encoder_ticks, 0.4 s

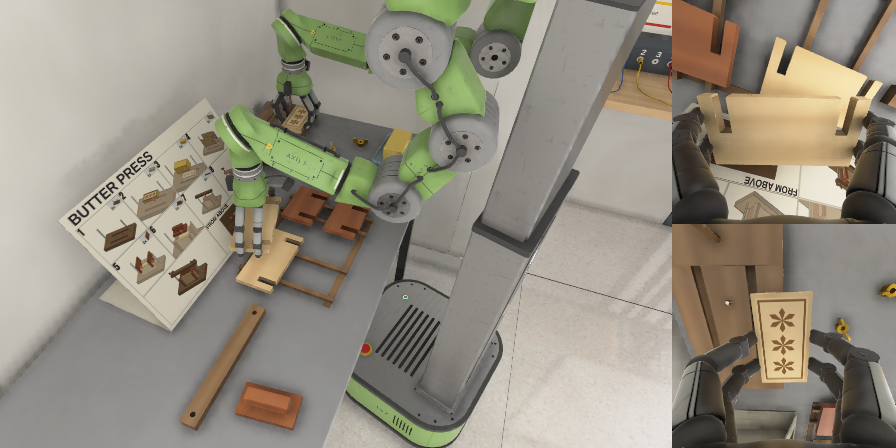R joints -19 1 64 32 139 121 -40, 535 -45 91, 0 0 -100, -95 -31 0, 52, tips 18 -35 146, 18 33 146, -18 34 146, -18 -35 146. L joints 22 -36 55 91 55 -142 -23, 350 307 80, 0 0 -100, -55 84 0, 126, tips 18 86 138, 18 -88 137, -18 -88 138, -18 87 138. Torso joints 759. Base. Camera -200 742 819, 41 -54 -74, -79 -61 0
1836,2060,2780,2414,3625,3420,1589,52,18,-35,146,18,33,146,-18,34,146,-18,-35,146,2296,1638,2673,3085,2676,432,1785,126,18,86,138,18,-88,137,-18,-88,138,-18,87,138,759,0,0,2048

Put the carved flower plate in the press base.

1844,2085,2767,2401,3624,3420,1591,37,18,-17,143,18,8,139,-18,8,140,-18,-8,139,2297,1638,2674,3085,2677,431,1785,126,18,68,146,18,-62,148,-18,-62,148,-18,65,147,759,0,0,2048
